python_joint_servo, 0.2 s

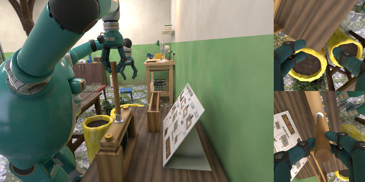R joints 125 75 -70 120 126 -98 -68, 336 -161 415, -1 2 -100, -82 58 2, 13, tips 0 -13 145, 12 17 146, -12 16 146. L joints 107 83 -82 104 -74 88 -127, 464 304 283, 0 -1 -100, -99 -16 0, 45, tips 0 32 145, 12 -30 147, -12 -31 147. Torso joints 457. Base. Camera 290 -819 504, 19 94 -28, 98 -21 -6
right.servo_j([2.183, 1.309, -1.216, 2.090, 2.200, -1.717, -1.181])
right.gripper.move(0.013)
right.move_thumb(0.000, -0.013, 0.145)
right.move_index(0.012, 0.017, 0.146)
right.move_middle(-0.012, 0.016, 0.146)
left.servo_j([1.862, 1.455, -1.433, 1.824, -1.293, 1.533, -2.212])
left.gripper.move(0.045)
left.move_thumb(0.000, 0.032, 0.145)
left.move_index(0.012, -0.030, 0.147)
left.move_middle(-0.012, -0.031, 0.147)
torso.move(0.457)
base.move(0.000, 0.000, 0.000)

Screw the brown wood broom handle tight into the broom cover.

right.servo_j([2.230, 1.331, -1.239, 2.101, 2.213, -1.711, -0.924])
right.gripper.move(0.000)
right.move_thumb(0.000, 0.009, 0.134)
right.move_index(0.012, -0.003, 0.138)
right.move_middle(-0.012, -0.004, 0.138)
left.servo_j([1.886, 1.468, -1.428, 1.833, -1.287, 1.544, -2.207])
left.move_index(0.012, -0.031, 0.147)
torso.move(0.452)
